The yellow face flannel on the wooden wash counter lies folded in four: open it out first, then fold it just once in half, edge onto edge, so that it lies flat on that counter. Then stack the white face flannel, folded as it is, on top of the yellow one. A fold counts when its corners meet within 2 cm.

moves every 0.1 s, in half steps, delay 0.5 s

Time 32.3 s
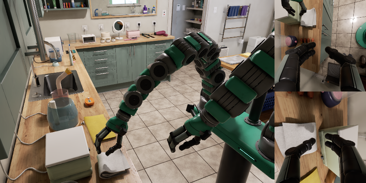C526 R463642403450576459424439478025t500479645i512520647m488520647e546555455 L532615378450585517584542534025t500522645i512480646m488479646e613523394

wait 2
R500522500
R498544499
R498556499
R503554499
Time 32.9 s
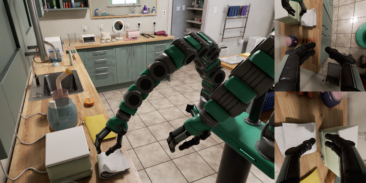C526 R463642403450576458424439478025t500479645i512520647m488520647e546555455 L532615378450585517584542534025t500522645i512480646m488479646e613523394

R502534501
hold
hold
hold
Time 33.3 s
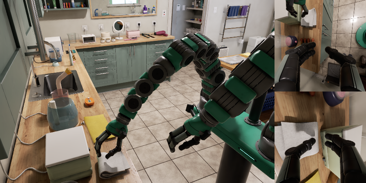C526 R463647403450576458424438478025t500479645i512520647m488520647e544557455 L532615378450585517584542534025t500522645i512480646m488479646e613523394

hold
R500502500t500499500
R501508498502500501500
R501512498
R500512500
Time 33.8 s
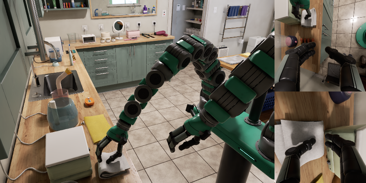C526 R463653403450576458424439478024t500479645i512520647m488520647e541560455 L532615378450585517584542534025t500522645i512480646m488479646e613523394

R500512500t500498501
R500512500
R500512500t500496502
R498512499
R498512499t500493503
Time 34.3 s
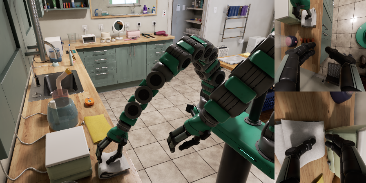C526 R463654403450576459424438478023t500480645i512520647m488520647e541561454 L532615378450585517584542534025t500522645i512480646m488479646e613523394

R500500500t500492503
Rt500490503
Rt500489503
R498504499t500490503
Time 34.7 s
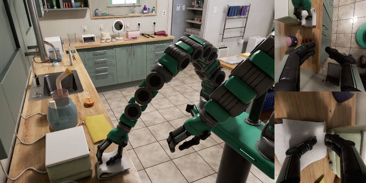C526 R464656403450576459424439478021t500483644i512520647m488520647e540561454 L532615378450585517584542534025t500522645i512480646m488479646e613523394

Rt500490503
Rt500490502
hold
hold
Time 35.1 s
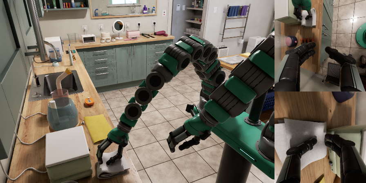C526 R464656403450576459424439478021t500482645i512520647m488520647e540561454 L532615378450585517584542534025t500522645i512480646m488479646e613523394

R493498496501500494500t500490502i500501500m500501500
R493496496503500483500t500484501i500507500m500507500
R503502499506498473500t500479500i500512500m500512500
R514508503506498469500t500480499i500510500 L500500500
R519514506508500465500t500482499
R519516506508500465500
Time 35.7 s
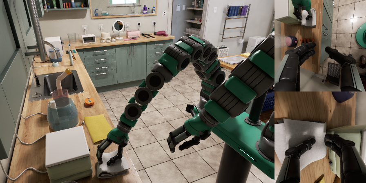C526 R464656403450576459424439478025t500478645i512520647m488520647e540561454 L532615378450585517584542534025t500522645i512480646m488479646e613523394

R513516505508498465500 L500500500
R508518502508498465500t500490501
R503516502508498465500t500491502
R500518500508500465500t500494502
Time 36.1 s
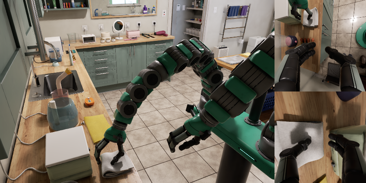C526 R464655403462585462416452476046t500467645i512530647m488530647e539563454 L532615378450585517584542534025t500522645i512480646m488479646e613523394

R500516500507500467500t500495502
R500516500506500469500t500498502
R500516500504500472500t500499502e435558505
R498516499503500479500t500500501
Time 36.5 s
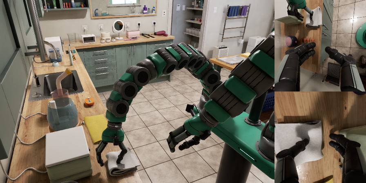C526 R468657404487594470406478473054t500461644i512532647m488532647e527566458 L532615378450585517584542534025t500522645i512480646m488479646e613523394

R500512500501500489500t500501501
Rt500502500
R500506500500500500500t500502500
Rt500502500
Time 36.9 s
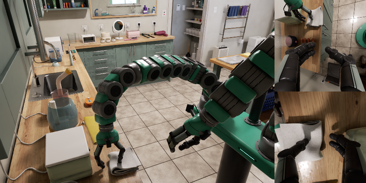C526 R468659404508597476404501472055t500460646i512532647m488532647e511576462 L532615378450585517584542534025t500522645i512480646m488479646e613523394

Rt500503500
Rt500504500
Ri500497500m500497500
R503506499t500506500i500494500m500495500
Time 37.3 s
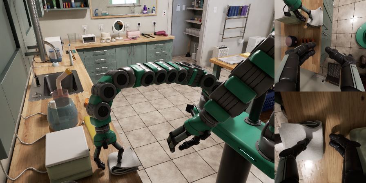C526 R469660404516596477404510473053t500463646i512532647m488532647e504583462 L532615379450585517584542534025t500522645i512480646m488479646e613523394

R506506501501498503500t500501500m500495500
R506506501i500494500m500495500
R506506501t500499500i500494500m500495500
R506506501i500494500m500495500
R508504502t500498500i500494500m500495500
R508504502i500494500m500495500
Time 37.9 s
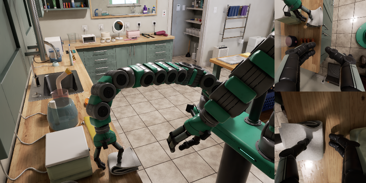C526 R469660404516596477404510473051t500463646i512531647m488531647e503583462 L532615378450585517584542534025t500522645i512480646m488479646e613523394

R509506500i500494500m500495500
R509506500i500494500m500495500
R509506500i500493499m500495500
R508506502i500493499m500495500
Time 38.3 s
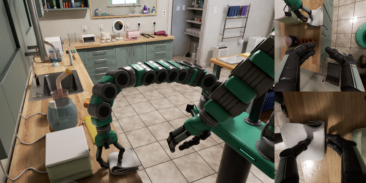C526 R470660405516596478404510472040t500466645i512523647m488524647e505582462 L532615378450585517584542534025t500522645i512480646m488479646e613523394

R508504502i500493499m500495500
R506504501i500493499m500495500
R504504500i500493499m500495500
R504504500i500493499m500495500
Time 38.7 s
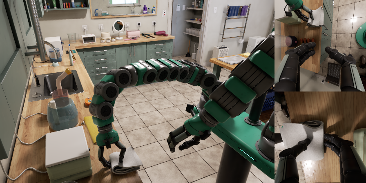C526 R471660405516596478404509472036t500465645i512517647m488518647e506580462 L532615378450585517584542534025t500522645i512480646m488479646e613523394

Ri500493499m500494500
Ri500493499m500494499
Ri500493499m500494499
Ri500492499m500494500
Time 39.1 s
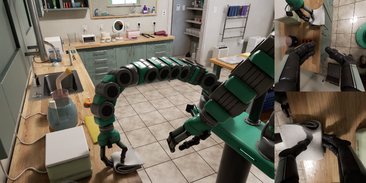C526 R472660406516596478404509472031t500465645i512512647m488513647e508578462 L532615378450585517584542534025t500522645i512480646m488479646e613523394

Rm500495500
Rt500505499i500494497m500497498
Rt500515498i500488494m500491495
Rt500524494i500482490m500486491
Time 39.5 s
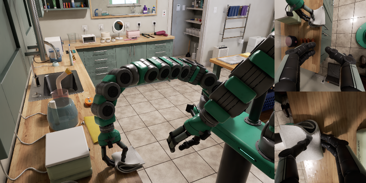C526 R473660406516596478405509472027t500464645i512508648m488507647e508578462 L532615378450585517584542534025t500522645i512480646m488479646e613523394

Rt500525493i500482490m500485492
Rt500521494i500484492m500486493
Rt500517495
Rm500487494
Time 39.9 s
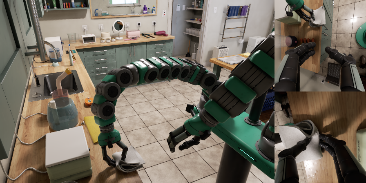C526 R473660406516596478405509472024t500463645i512504648m488503647e508578462 L532615378450585517584542534025t500522645i512480646m488479646e613523394

Rt500517495
hold
hold
Rt500518494
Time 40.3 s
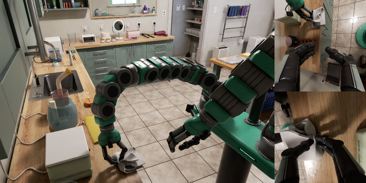C526 R473660406516596478405509472003t500475643i512493643m488497644e508578462 L532615378450585517584542534025t500522645i512480646m488479646e613523394

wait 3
R490506497t500516495i500493496m500489495
R479506493t500507498i500509501m500506500
R472504489t500494501i500529504m500526503
R474502490t500487501i500541503m500538502
R481494494t500484502i500534502m500533501
R491488500t500488501m500519500
R502480501t500492501i500507500
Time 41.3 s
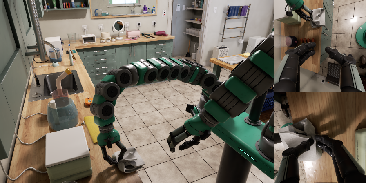C526 R471660405516596478405509472003t500475644i512494643m488497644e507579462 L532615378450585517584542534025t500522645i512480646m488479646e613523394

R512474502t500497501i500502500
R519476504t500502500
R519484506t500504500
R513490505
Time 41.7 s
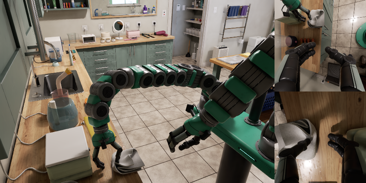C526 R467659404516596478405509472051t500464645i512532647m488532647e502585461 L532615378450585517584542534025t500522645i512480646m488479646e613523394

hold
hold
hold
R508506502501504498500t500497500i500503500m500503500
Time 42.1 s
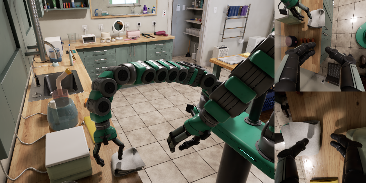C526 R470654404515596478404509472058t500460646i512536647m488536647e505580462 L532615378450585517584542534025t500522645i512480646m488479646e613523394

R518510505499506497500
R523514508499510497500i500503500m500503500
R520514509501510498500
R518520505502506497500
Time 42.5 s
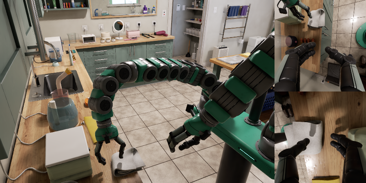C526 R471653405515596478404509472056t500463646i512536647m488536647e506577462 L532615378450585517584542534025t500522645i512480646m488479646e613523394

R508520502
R502516501
R500512500
R500508500
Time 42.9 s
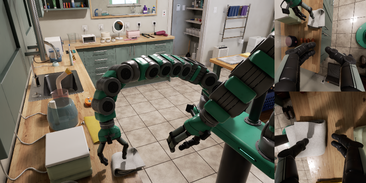C526 R474656406516596477403510477062t500460646i512538647m488538647e509574462 L532615378450585517584542534025t500522645i512480646m488479646e613523394

R502506501
hold
hold
R502504501501500503500t500503500i500497500m500497500
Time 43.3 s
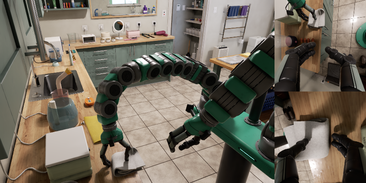C526 R476659407517596477403512479062t500460646i512539647m488539647e511574462 L532615378450585517584542534025t500522645i512480646m488479646e613523394

R503504502500502504500t500505500i500495500m500495500
Ri500495500m500495500
R502504501500500500500t500505500i500495500m500495500
R500504500t500505500i500495500m500495500
R502504501501500498500i500495500m500495500
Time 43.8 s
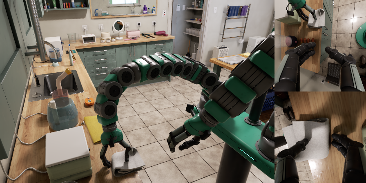C526 R476660407517596477403512479062t500460646i512539647m488539647e510574461 L532615378450585517584542534025t500522645i512480646m488479646e613523394

Rt500501500i500495500m500495500
R503504499501500498500t500499500i500495500m500495500
R504504500i500495500m500495500
R504504500501498498500i500495500m500495500
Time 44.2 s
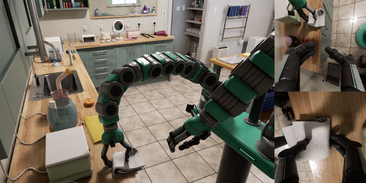C526 R476660407516596477403511479055t500462645i512534647m488534647e512573461 L532615378450585517584542534025t500522645i512480646m488479646e613523394

Ri500495500m500495500
R502504501499500497500i500495500m500495500
R503502502499500497500i500494500m500494500
R504502500501500498500i500494500m500494500
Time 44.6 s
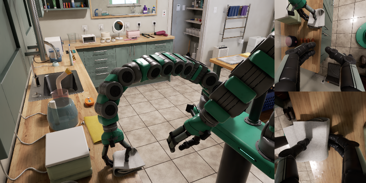C526 R476660407517596477403512480049t500463646i512529647m488530647e511574461 L532615378450585517584542534025t500522645i512480646m488479646e613523394

R503502499501500498500i500494500m500494500
Ri500494500m500494500
Ri500494500m500494500
R503502499i500494499m500494499
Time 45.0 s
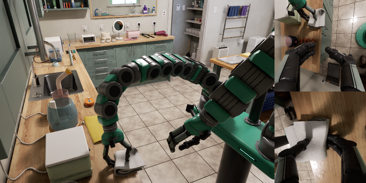C526 R477660407519596478403514479044t500463645i512523647m488525647e510575461 L532615378450585517584542534025t500522645i512480646m488479646e613523394

Ri500493499m500493499
hold
Ri500494500m500495500
Ri500494500m500495500
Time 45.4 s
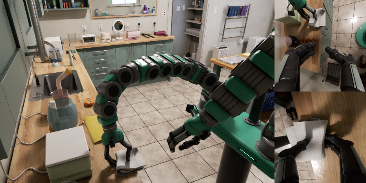C526 R477660407520595478403516479039t500462645i512517647m488519647e509575462 L532615378450585517584542534025t500522645i512480646m488479646e613523394

Rt500501500i500494500m500495500
Ri500493499m500494500
Rt500501500i500492499m500494500
Rt500501500m500493499
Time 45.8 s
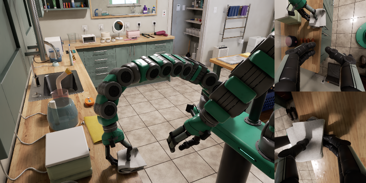C526 R478660407520595478403516479034t500461646i512511647m488513647e510575461 L532615378450585517584542534025t500522645i512480646m488479646e613523394

Rt500501500i500494499m500493499
Rt500505500i500495498m500496498
Rt500512498i500492495m500493496
Rt500518497i500489494m500490494
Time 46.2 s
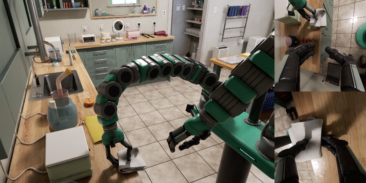C526 R478660407520595478403516479032t500460646i512507648m488509647e510575461 L532615378450585517584542534025t500522645i512480646m488479646e613523394

R500502500500500500500t500518497i500489494m500490495
Ri500491496m500491496
Rt500514497i500492497m500492497
Rt500514497m500492497
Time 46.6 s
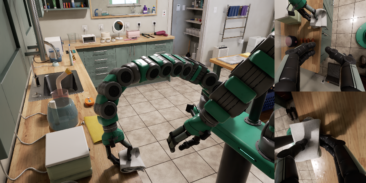C526 R478660407520595478403516479029t500458646i512503647m488504647e510575461 L532615378450585517584542534025t500522645i512480646m488479646e613523394

hold
R500502500t500515497m500492497
R496488500500504500500
R492472498500508500500
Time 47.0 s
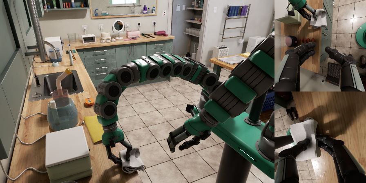C526 R478660407521595478404516479016t500465645i512496644m488498644e510575461 L532615378450585517584542534025t500522645i512480646m488479646e613523394

R489454499498512499500t500514497m500492496
R487442499498516499500
R484432507498524496500t500512497
R480426519498534496500
R478428536497544494500m500493497
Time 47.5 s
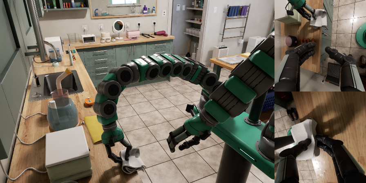C526 R477658407521595478403517481010t500469644i512494644m488496644e509575462 L532615378450585517584542534025t500522645i512480646m488479646e613523394

R474432550497552494500
R469454572498554492500
R469474588498554492500
R466486596497554494500
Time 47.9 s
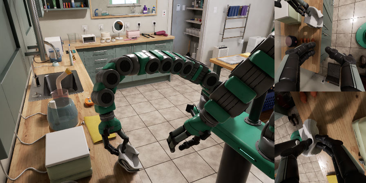C526 R474646408519595473402518495007t500471644i512494644m488496644e510569464 L532615378450585517584542534025t500522645i512480646m488479646e613523394

R466492598497554494500
R466494596498550492500
R463500589498546492500
R465508582498542495500
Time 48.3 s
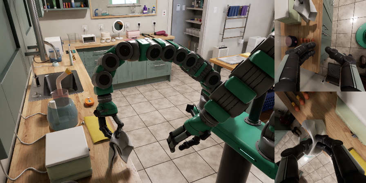C526 R468634420512593465408523530006t500472644i512494644m488496645e513556474 L532615378450585517584542534025t500522645i512480646m488479646e613523394

R463510578498540495500
R462510575498538495500
R465512574500536496500
R470510561499530497500
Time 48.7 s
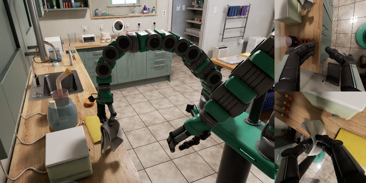C526 R461632440503591460427529561006t500472644i512494644m488495644e515549489 L532615378450585517584542534025t500522645i512480646m488479646e613523394

R477508545498522499500
R488506525500512500500
hold
hold
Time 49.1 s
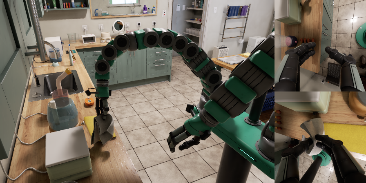C526 R453635456495591458448533579005t500473644i512494644m488495644e513549500 L532615378450585517584542534025t500522645i512480646m488479646e613523394

R500500500
hold
hold
hold
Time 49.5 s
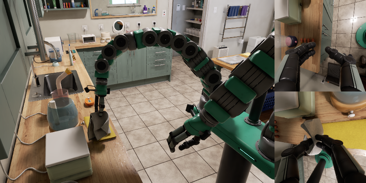C526 R448636464491591459459534585005t500473644i512494644m488495644e512549506 L532615378450585517584542534025t500522645i512480646m488479646e613523394

hold
hold
hold
hold
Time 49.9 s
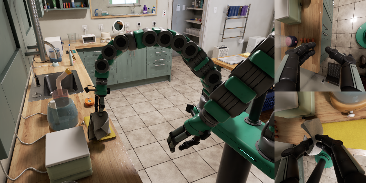C526 R448636464490591459459534585005t500473644i512494644m488495644e512549506 L532615378450585517584542534025t500522645i512480646m488479646e613523394

R497504514501498494500
R492510530504496489500
R484518544506496485500
R482522547506496485500
R483532546504496489500
R483530539502498497500
R484536532502500501500
R486536529502502505500
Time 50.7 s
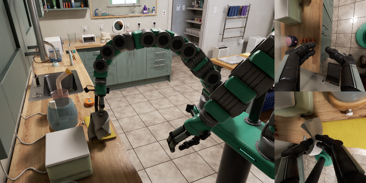C526 R448637467495592460459534585005t500473644i512494644m488495645e510551507 L532615378450585517584542534025t500522645i512480646m488479646e613523394

R485534526504502509500
R486532524506502510500
R488528521506502510500
R488526516505504512500
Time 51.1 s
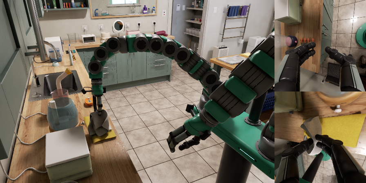C526 R444642476502593463460535585005t500473644i512494644m488495645e502558512 L532615378450585517584542534025t500522645i512480646m488479646e613523394

R493522512506502510500
R495516509505502507500
R497508505t500510498
hold
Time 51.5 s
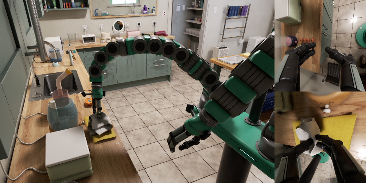C526 R441650482498594465459531586005t500473644i512494644m488495645e501561514 L532615378450585517584542534025t500522645i512480646m488479646e613523394

hold
hold
hold
R499500502t500508498i500497498m500497497
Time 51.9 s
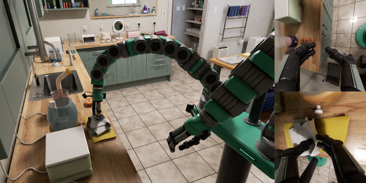C526 R439654485491594468458525587006t500473644i512495644m488496645e502561514 L532615378450585517584542534025t500522645i512480646m488479646e613523394

R497500505t500501500i500514502m500514501
R496496507t500493501i500531502m500530502
R496490507t500490501i500533501m500533501
R497482505t500491501i500525500
R498476503i500515500m500515500
R499468502
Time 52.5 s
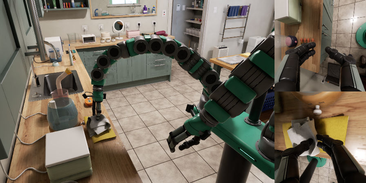C526 R439654485490594469459525588006t500473644i512496645m488497645e502561514 L532615378450585517584542534025t500522645i512480646m488479646e613523394

R499462502
R501450503
R505440507499500502500
R518432517498500508500
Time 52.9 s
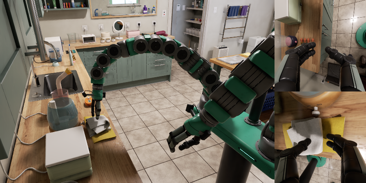C526 R438653487490595469459525588045t500466645i512527647m488528647e502560515 L532615378450585517584542534025t500522645i512480646m488479646e613523394

R531426527496500511500
R543426534494498515500
R544426536493498517500e578432533
R540442532495500513500e568448527
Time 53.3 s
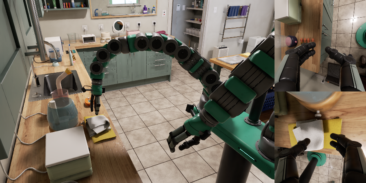C526 R438644487490595469459524588054t500464645i512534647m488534647e504556516 L532615378450585517584542534025t500522645i512480646m488479646e613523394

R529454526497500510500e549462523
R516476512
R505490507499500502500
R500500500
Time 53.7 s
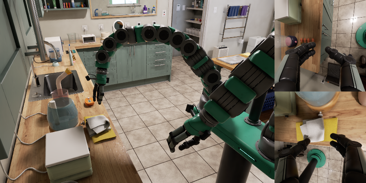C526 R444629492482592466456523587054t500464645i512534647m488535647e516544521 L532615378450585517584542534025t500522645i512480646m488479646e613523394

hold
R498502496
R490512485498500499500
R483522470497502498500
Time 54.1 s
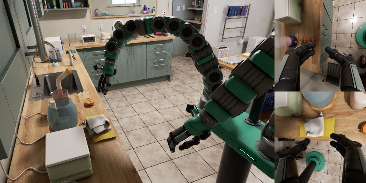C526 R450620497475590463454523586054t500464645i512534647m488535647e527535526 L532615378450585517584542534025t500522645i512480646m488479646e613523394

R476532457496502495500
R474538449494502494500
R471544442493502496500
R471546442493502496500
